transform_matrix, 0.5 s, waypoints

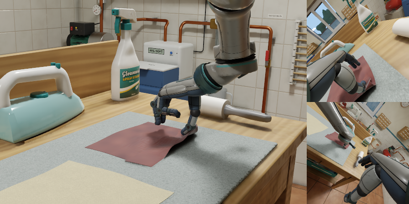R 432 0 1119, 0 0 -100, 88 48 0, 93, tips 15 -10 122, 21 103 119, 4 105 123, -13 105 119, -28 101 98. L 660 281 909, 16 11 -98, -82 -53 -20, 50, tips 15 -17 121, 24 -82 123, 6 -82 123, -9 -31 78, -19 -32 70. Camera -117 665 1197, 89 -38 -26, -39 -92 2
right matrix: -0.479 0.878 0.002 0.432 0.878 0.479 0.000 0.000 -0.001 0.002 -1.000 1.119; gripper: 0.093; thumb: 0.015 -0.010 0.122; index: 0.021 0.103 0.119; middle: 0.004 0.105 0.123; ring: -0.013 0.105 0.119; little: -0.028 0.101 0.098
left matrix: 0.543 -0.824 0.162 0.660 -0.840 -0.531 0.114 0.281 -0.008 -0.198 -0.980 0.909; gripper: 0.050; thumb: 0.015 -0.017 0.121; index: 0.024 -0.082 0.123; middle: 0.006 -0.082 0.123; ring: -0.009 -0.031 0.078; little: -0.019 -0.032 0.070

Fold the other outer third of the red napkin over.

right matrix: -0.479 0.878 0.001 0.432 0.878 0.479 0.000 0.000 -0.001 0.001 -1.000 1.119
left matrix: 0.543 -0.824 0.158 0.653 -0.839 -0.531 0.115 0.274 -0.011 -0.195 -0.981 0.923; gripper: 0.062; thumb: 0.016 -0.007 0.123; ring: -0.009 -0.031 0.077; little: -0.018 -0.032 0.070
